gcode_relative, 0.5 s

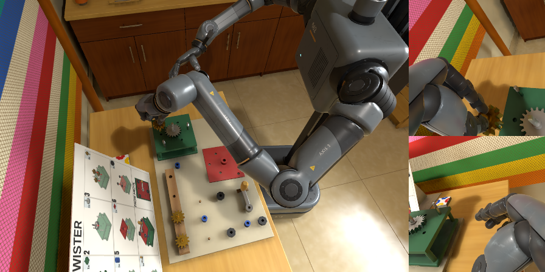R 526 -115 116, -9 80 -60, 100 9 -3, 96, tips 17 -13 122, 29 106 123, 6 107 125, -18 107 121. L 624 132 193, 0 0 -100, -82 58 0, 0, tips 16 -35 123, 24 -53 125, 6 -45 63, -14 -43 56. Base. Camera 508 615 827, -4 -55 -84, -100 4 2

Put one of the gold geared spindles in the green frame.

T2 G91 G1 X3.3 Y-15.9 Z-27.7
